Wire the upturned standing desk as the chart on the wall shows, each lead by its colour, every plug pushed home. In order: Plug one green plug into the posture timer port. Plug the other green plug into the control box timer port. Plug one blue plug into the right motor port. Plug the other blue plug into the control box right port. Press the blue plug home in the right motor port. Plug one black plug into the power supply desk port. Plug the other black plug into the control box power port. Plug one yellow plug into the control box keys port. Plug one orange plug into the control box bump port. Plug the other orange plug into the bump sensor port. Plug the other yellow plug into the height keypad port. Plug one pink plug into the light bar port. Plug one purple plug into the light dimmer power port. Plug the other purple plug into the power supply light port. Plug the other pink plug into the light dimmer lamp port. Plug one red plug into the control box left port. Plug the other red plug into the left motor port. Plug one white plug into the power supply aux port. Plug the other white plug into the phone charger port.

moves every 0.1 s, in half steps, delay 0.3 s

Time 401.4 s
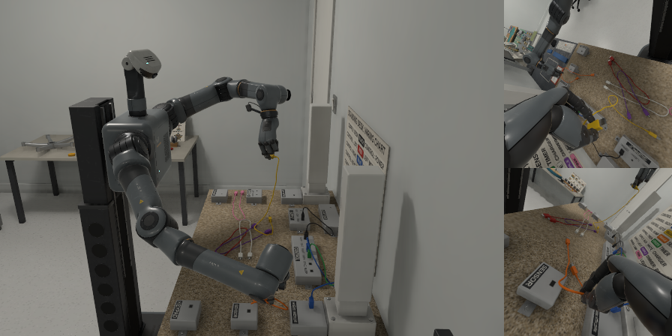C519 R514680482501600504509496600000t516541623i524549625m506545564r486543556e439627490 L517615607529591530522464590004t519468624i525441625m506455563r486457556e472565688

L495554453491478514500t502484495i499516494
L497556454491478514500t503483495i499518493
L497554454489478515500t503481494i498519492
L496552456489478517500t504480493i499520491
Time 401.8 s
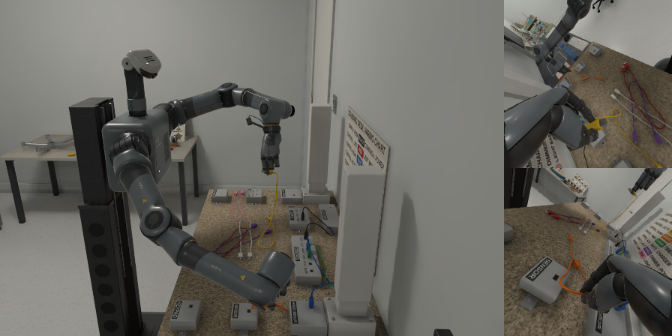C519 R514683481502600504507496600000t516541623i524549625m506545564r486543556e441627491 L516625597515595528512471595003t519468624i525442625m506455563r486457556e477571681

L496552456489478517500
L495554455491478514500
L497558454489478515500t504482494i499518492
L499560458489480517500t504480493i498520491
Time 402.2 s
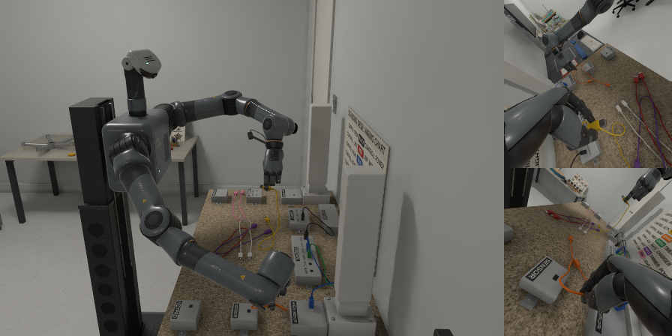C519 R514683481502600504507496600000t516541623i524549625m506545564r486543556e441627491 L515638585497598522497478598003t518468624i524442625m506455563r486457556e481578675

L501562459489480517500
L502562461489480517500
L500564461488480518500
L498566462488480518500
